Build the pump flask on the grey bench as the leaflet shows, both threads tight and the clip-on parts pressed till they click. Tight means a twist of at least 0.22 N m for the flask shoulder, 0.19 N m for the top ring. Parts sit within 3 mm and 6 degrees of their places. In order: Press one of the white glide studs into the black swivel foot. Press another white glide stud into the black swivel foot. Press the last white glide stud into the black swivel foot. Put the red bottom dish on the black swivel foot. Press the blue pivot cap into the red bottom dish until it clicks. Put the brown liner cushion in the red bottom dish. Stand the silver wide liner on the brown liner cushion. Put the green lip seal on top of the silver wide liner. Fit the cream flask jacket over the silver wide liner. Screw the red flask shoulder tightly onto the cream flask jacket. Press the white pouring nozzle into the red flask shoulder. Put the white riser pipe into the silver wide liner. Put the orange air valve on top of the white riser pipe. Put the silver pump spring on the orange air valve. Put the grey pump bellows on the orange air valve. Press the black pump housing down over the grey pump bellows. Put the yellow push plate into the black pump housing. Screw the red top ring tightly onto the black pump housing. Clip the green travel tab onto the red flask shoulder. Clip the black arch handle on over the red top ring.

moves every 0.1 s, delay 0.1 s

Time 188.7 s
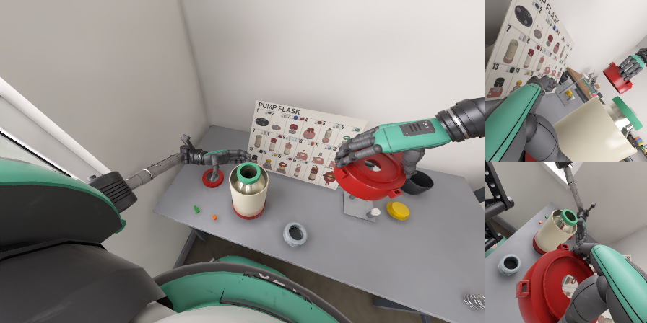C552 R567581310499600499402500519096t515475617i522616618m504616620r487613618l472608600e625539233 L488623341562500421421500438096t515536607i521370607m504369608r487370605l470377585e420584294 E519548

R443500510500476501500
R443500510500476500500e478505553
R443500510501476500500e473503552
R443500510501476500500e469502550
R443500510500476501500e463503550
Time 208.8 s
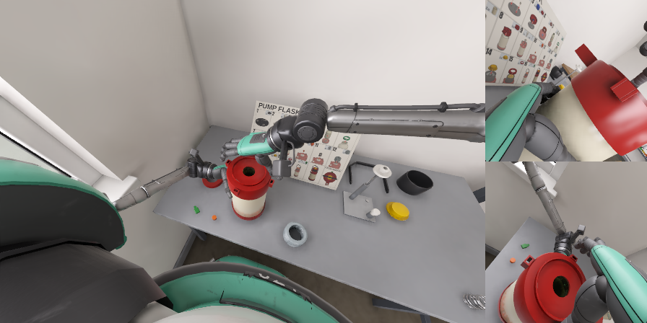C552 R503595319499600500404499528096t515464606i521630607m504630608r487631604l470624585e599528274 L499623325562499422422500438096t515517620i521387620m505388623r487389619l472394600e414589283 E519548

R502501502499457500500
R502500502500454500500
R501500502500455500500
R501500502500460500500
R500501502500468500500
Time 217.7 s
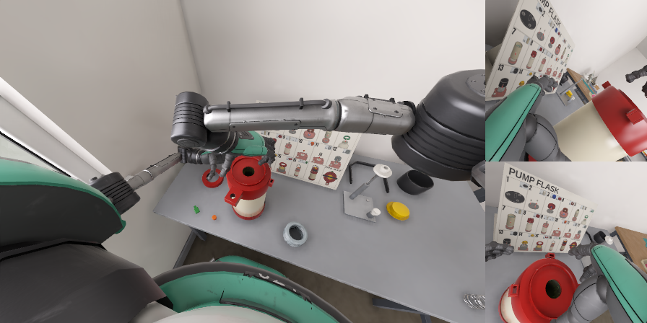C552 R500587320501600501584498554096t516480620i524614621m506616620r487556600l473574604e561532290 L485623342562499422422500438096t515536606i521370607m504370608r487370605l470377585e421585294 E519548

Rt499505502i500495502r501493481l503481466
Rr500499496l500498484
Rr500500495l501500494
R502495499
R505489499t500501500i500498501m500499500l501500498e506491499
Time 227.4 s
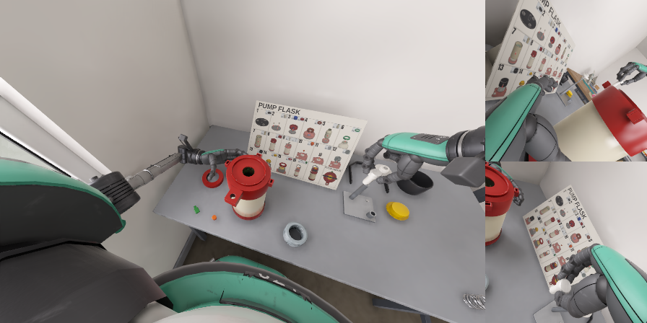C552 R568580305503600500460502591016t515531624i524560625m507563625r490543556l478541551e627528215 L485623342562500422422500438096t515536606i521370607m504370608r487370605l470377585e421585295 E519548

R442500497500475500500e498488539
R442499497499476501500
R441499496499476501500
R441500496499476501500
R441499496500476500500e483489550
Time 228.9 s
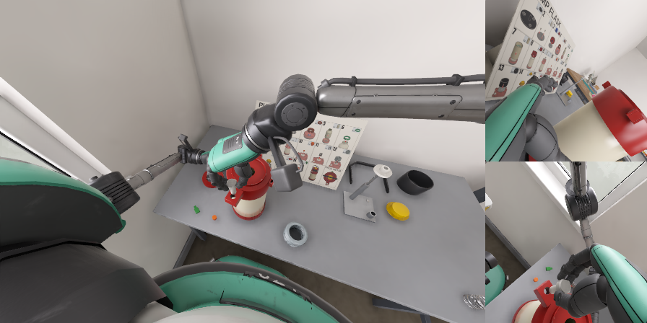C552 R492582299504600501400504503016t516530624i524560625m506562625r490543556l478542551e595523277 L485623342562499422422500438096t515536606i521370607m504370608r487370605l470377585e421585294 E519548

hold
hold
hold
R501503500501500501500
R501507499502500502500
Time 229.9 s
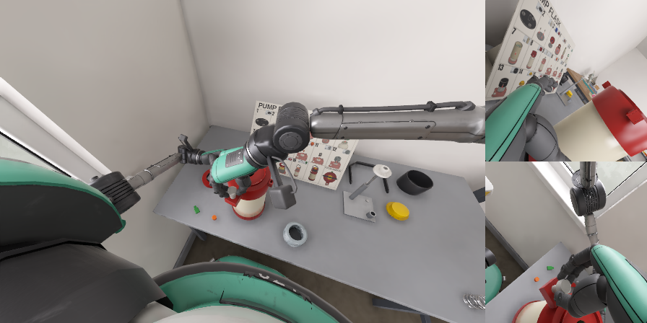C552 R491590299501600503400501503016t515531624i524560625m506562625r490543556l478542551e595526277 L485623342562499422422500438096t515536606i521370607m504370608r487370605l470377585e421585295 E519548

R501504500
hold
hold
Rt501512496i499494498m500494497
Rt500504499i500498499m500498499
Rt500499500i500501500m500501500
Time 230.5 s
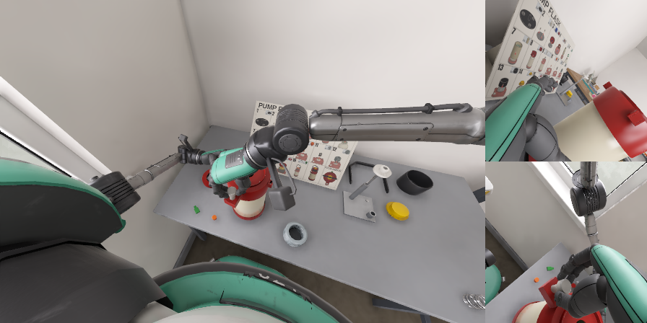C552 R491591299501600503400501503016t515530624i524560625m506562625r490543556l478542551e595526277 L485623342562499422422500438096t515536606i521370607m504370608r487370605l470377585e421585295 E519548

Rt500499500i500502500
Rt500499500i500502500m500502500
Rt500498500i500503500m500502500
Rt500495500i500507500m500506500r500499502l500499501
Rt500493500i500509500m500507500r500497503l500500503
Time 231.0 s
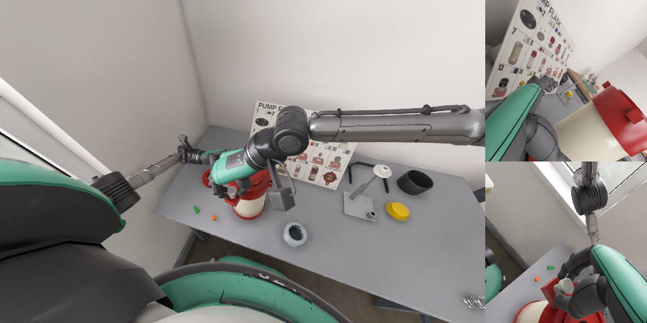C552 R492591299501600503400501503024t515526624i524565625m506566625r490542556l478542551e595527277 L485623342562499422422500438096t515536606i521370607m504370608r487370605l470377585e421585295 E519548

Rt500496500r500498506l500499504
Rr500499504l501498505
R500499500r500500503
R500494500r500500502l500500502
R500488501r500500502l500500502
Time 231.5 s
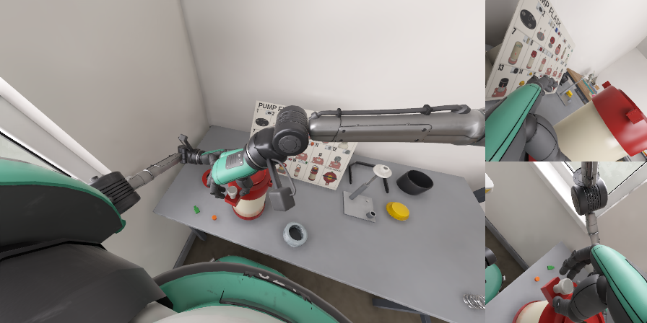C552 R492591299501600503400501503034t515522624i524572625m506572625r490540562l478540557e595526277 L485623342562499422422500438096t515536606i521370607m504370608r487370605l470377585e421585295 E519548

R500484501r500500502
R500484501r500500502
R500490501r500500502
Rl501499501
hold
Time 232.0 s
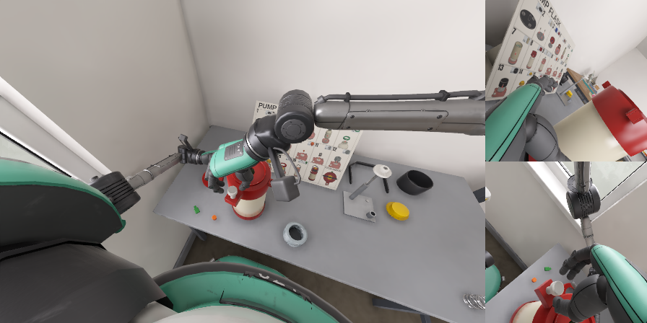C552 R492585300501600503400501503034t515522624i524572625m506572625r490540566l479539559e595525277 L485623342562499422422500438096t515536606i521370607m504370608r487370605l470377585e421585295 E519548

Rt500502500i500499500m500498500
Rt500504500i500496500m500496500
Rm500496500
Rt500504500i500496500m500496500
Rt500503500i500496500m500496500
Rt500503500m500496500
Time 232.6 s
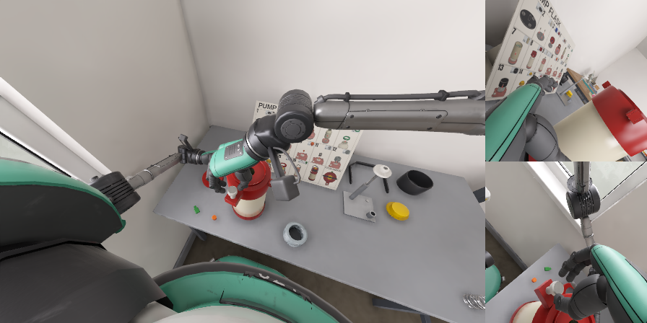C552 R492585300501600503400501503025t515527624i524567625m506567625r490540566l479539560e595525277 L485623342562499422422500438096t515536606i521370607m504370608r487370605l470377585e421585295 E519548

Rt500503500i500496500m500496500
Rt500503500i500496500m500496500
Rt500503500i500496500m500496500
Rt500503500i500496500m500495500
Rt500504500i500496500m500495500
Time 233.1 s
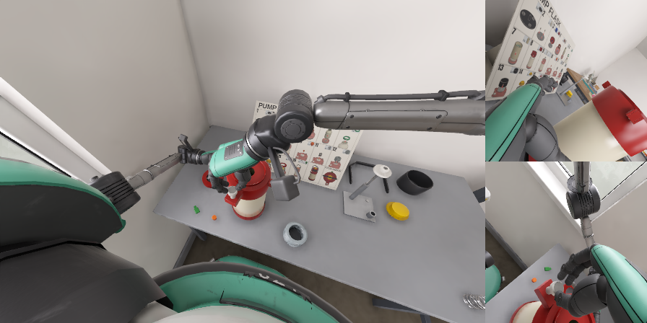C552 R492585300501600503400501503014t515531624i524561625m506560625r490540566l479539560e595525277 L485623342562499422422500438096t515536606i521370607m504370608r487370605l470377585e421585295 E519548

Rt500504500i500496500m500495500
Rt500504500i500496500m500495500
Rt500504500i500496500m500495500
Rt500504500i500496500m500496500
Rt500504500i500495500
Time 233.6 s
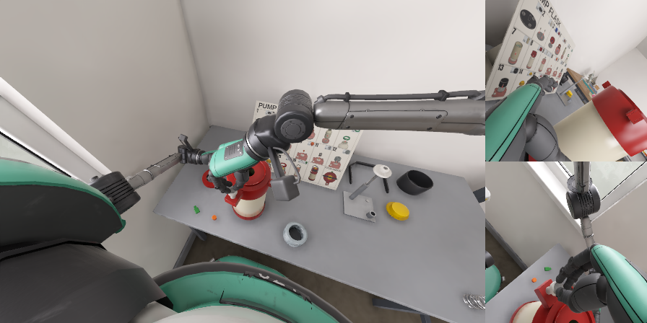C552 R492585300501600503400501503000t515538624i524554625m506552625r490540566l479539560e595525277 L485623342562499422422500438096t515536606i521370607m504370608r487370605l470377585e421585295 E519548

Rt500504500
R500503500t500504500
R500506500t500503499i499498499m500498499
R500509500t501512496i498494498m500494497r500501498l500501498
R500510500t502522490i497489495m499489494r500500497l500500497
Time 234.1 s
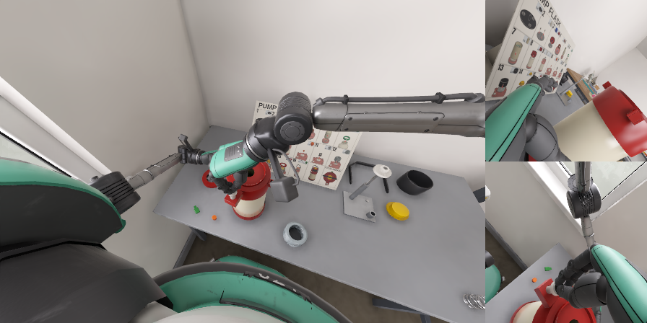C552 R491587300501600503400501503000t515542624i524550625m506550625r490540565l479539559e595525277 L485623342562499422422500438096t515536606i521370607m504370608r487370605l470377585e421585295 E519548

R501512500t503527487i496487494m499487493r500500497l501500497
R501513500m499488493r500500497l501500498
R502514500t504524488r500500497l501501498e499502501
R502516501r500500497l500500498
R502516503r500500497l500500498
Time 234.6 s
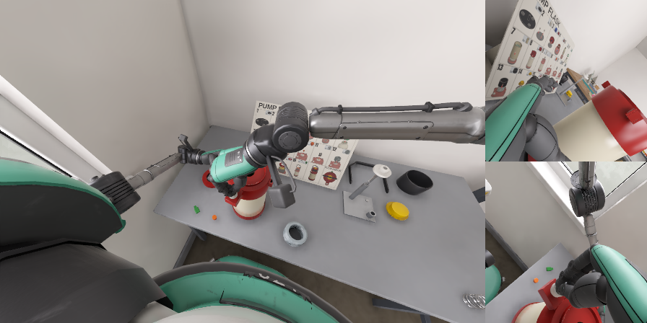C552 R491590300501600503400501503000t514545623i522549625m505548624r490540561l479540555e595527278 L485623342562500422422500438096t515536606i521370607m504370608r487370605l470377585e421585295 E519548

R502515502l500500498
Rr500501498l500501498
Rl500501498
R503509503r499501498
Rl500501499
Rr500501499
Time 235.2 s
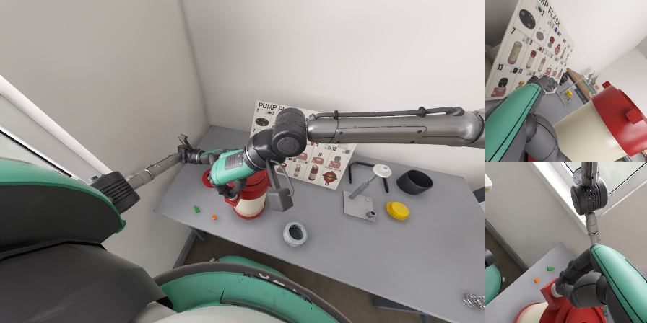C552 R491592300500600503400500503000t514545623i522549625m505548624r490541557l479541552e595527278 L485623342562500422422500438096t515536606i521370607m504370608r487370605l470377585e421585295 E519548

Rr500502499
R503506503
R503501503
R502491502
R501479501
R500468500
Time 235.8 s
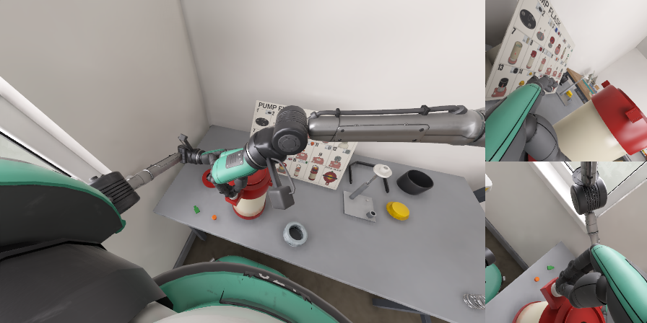C552 R491590300501600503400501503000t514545623i522549625m505548624r490543556l478542551e595526277 L485623342562499422422500438096t515536606i521370607m504370608r487370605l470377585e421585294 E519548

R500464499e500482497
R500468499
R500477499
R500487500
R500494500
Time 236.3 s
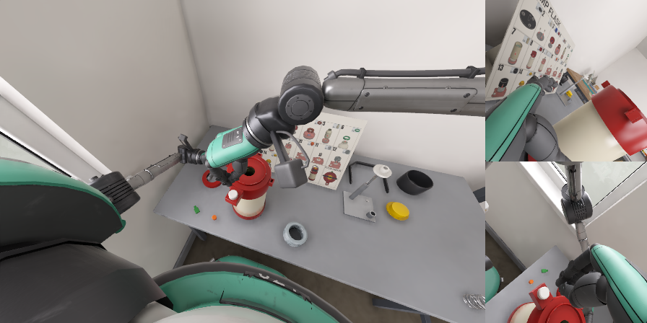C552 R492576300501600503400501503000t514545623i522549625m505548624r490543556l478542551e596520276 L485623342562499422422500438096t515536606i521370607m504370608r487370605l470377585e421585295 E519548

hold
hold
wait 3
R500501500
hold
hold
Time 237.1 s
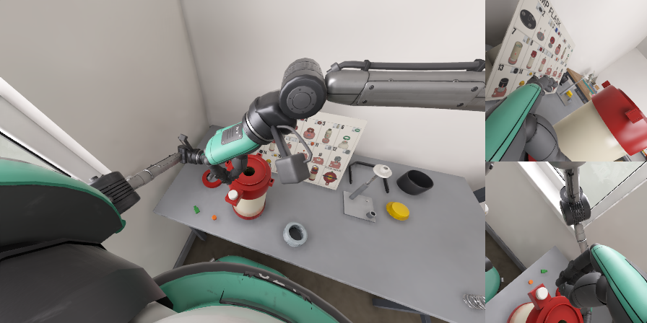C552 R492575300501600503400501503000t514545623i522549625m505548624r490543556l478542551e595520276 L485623342562499422422500438096t515536606i521370607m504370608r487370605l470377585e421585295 E519548

hold
R506500501500501500500t503518492i498490496m500492495r500501499l500501499
R514501503500503500500t504520490i498489495m500491494
R527503506500505500500t503514494i499493497m501495497r500499502l500499501
R539505508499507500500t501503499i499500499m501501500r500497506l501498505
R549507511499509500500t500491501i500509501m501509501r500498506l501497507e532506470
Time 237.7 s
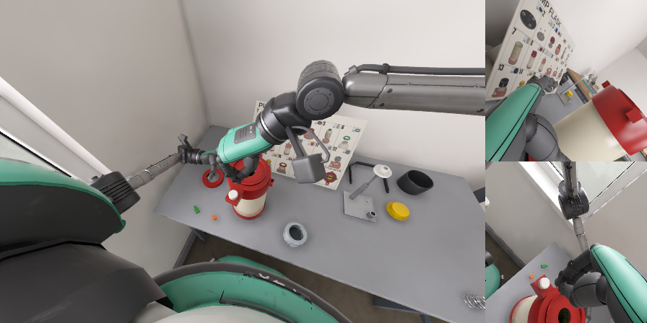C552 R501576302501600503400501509000t515545623i524551625m506549624r490542558l478541553e603522270 L485623342562499422422500438096t515536606i521370607m504370608r487370605l470377585e421585294 E519548

R554507511500510500500t500494501i500504500m501506501r500499504l500499504e532505465
R555507512500510500500t500490501i501508500m501509501r500500502e530505463
R555507512499510500500t500495501i500503500m500504500r500500502l500500502
R555507513499511500500t500494500i500506500m500505500r500500502
R555508513500511500500t500497500i500502500r500500502
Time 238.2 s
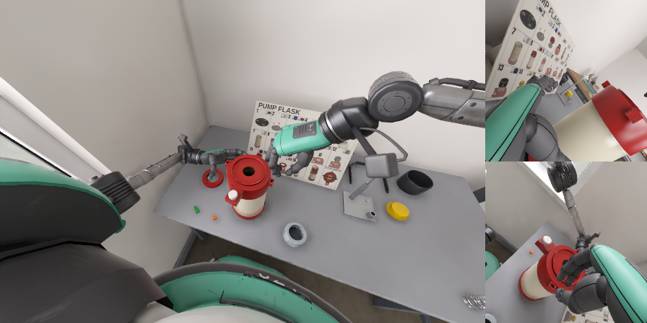C552 R528580308501600502404500527010t515534624i524559625m506559625r490541564l478539558e617526252 L485623342562499422422500438096t515536606i521370607m504370608r487370605l470377585e421585295 E519548

R555507512500511500500t500495500i500504500m500504500r500500502l501500501
R555507512499510500500t500497500
R555506512499510499500t500496500i500504500m500504500e511503471
R555507512500510499500e508502474
R555507513500511500500t500496500i500504500m500504500e506503478
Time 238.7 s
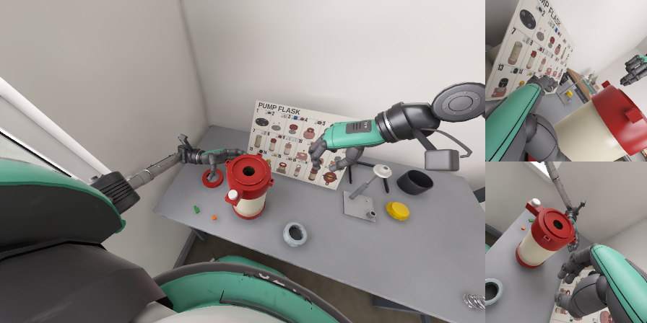C552 R552583314501600501409500542020t515529624i524564625m506564625r490541565l479539559e623529239 L485623342562500422422500438096t515536606i521370607m504370608r487370605l470377585e421585294 E519548

R555507513499511500500e505503480
R555508512499510500500t500496500i500503500m500503500
R555506512500510500500i500503500m500503500
R555507512500510500500t500497500i500503500m500503500
R555507512500511500500t500497500i500503500m500503500
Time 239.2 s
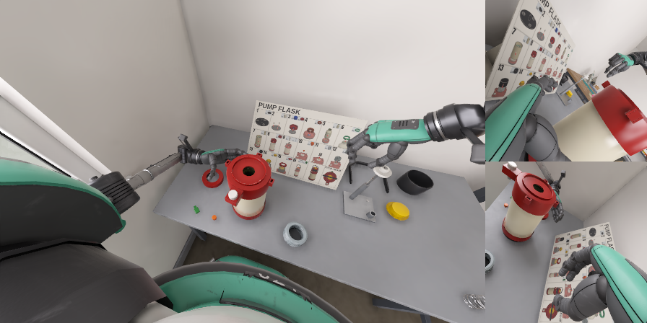C552 R582587322500600500419499559031t515524624i524570625m506570625r490541565l479539559e626531229 L485623342562499422422500438096t515536606i521370607m504370608r487370605l470377585e421585294 E519548

R555507512499511499500t500496500i500503500m500503500
R554507512499510499500
R549510511500509500500t500497500i500503500m500503500e499500504
R541513509500508500500m500502500 Le501500500
R525515505
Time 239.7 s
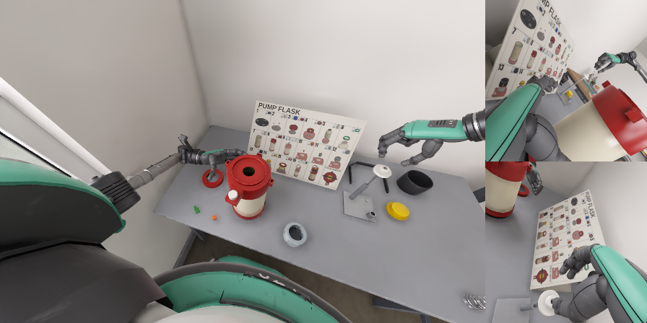C552 R606592327499600500429500571039t515520624i524574625m506574625r490541565l479539559e626533229 L485624342562499422422500438096t515536606i521370607m504370608r487370605l470377585e421585295 E519548

R510516502500502499500
R501507501
R499503500
hold
hold
